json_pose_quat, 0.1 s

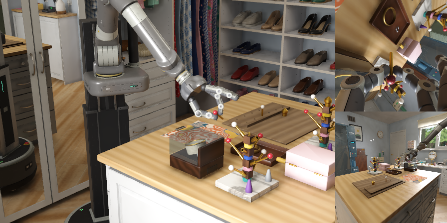R 662 293 197, 52 52 -68, 23 68 70, 3, tips 0 -14 176, 30 98 175, 0 12 178, -30 98 176. Base. Camera 2212 -432 823, -89 30 -34, 33 95 -2
{"arm": {"position": [0.662, 0.293, 0.197], "rotation": [0.212, 0.208, 0.892, 0.340], "gripper": 0.003, "thumb": [0.000, -0.014, 0.176], "index": [0.030, 0.098, 0.175], "middle": [0.000, 0.012, 0.178], "ring": [-0.030, 0.098, 0.176]}, "base": [0.000, 0.000, 0.000]}

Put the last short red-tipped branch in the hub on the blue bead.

{"arm": {"position": [0.691, 0.278, 0.201], "rotation": [0.206, 0.231, 0.885, 0.347], "gripper": 0.000, "thumb": [0.000, -0.009, 0.173], "index": [0.030, 0.099, 0.175], "middle": [0.000, 0.003, 0.174]}}
